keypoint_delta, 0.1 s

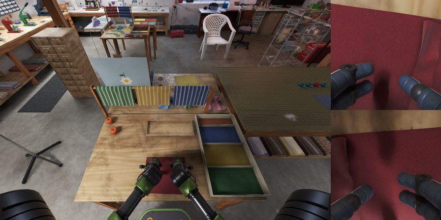R 74 892 272, 0 100 9, 0 9 -100, 28, tips 0 -23 145, 12 22 146, -12 22 146. L -64 891 277, 0 100 9, 0 -9 100, 28, tips 0 23 145, 12 -22 146, -12 -22 146. Base. Head 0 48. Camera 941, 0 74 67, 100 0 0

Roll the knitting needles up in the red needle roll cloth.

R500499496500501503500501491t500495500i500505500m500505500 L500500497500501503500501491t500505500i500495500m500495500 B500500500 E499500
